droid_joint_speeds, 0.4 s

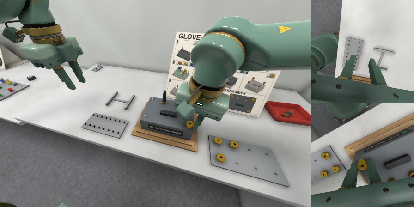R joints 135 19 -100 112 -96 97 -109, 444 -32 913, 0 0 -100, 22 98 0, 23. L joints 149 71 -103 114 164 -136 7, 449 352 992, 0 0 -100, 100 0 0, 32. Torso joints 151. Base. Camera 237 22 1183, 68 19 -70, 27 -96 0

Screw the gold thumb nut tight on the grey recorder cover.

[0.00, 0.00, 0.00, 0.00, 0.00, 0.00, -0.05, 0.65, 0.00, 0.00, 0.00, 0.00, 0.00, 0.00, 0.00, 0.71, 0.000, 0.000, 0.000, 0.000]
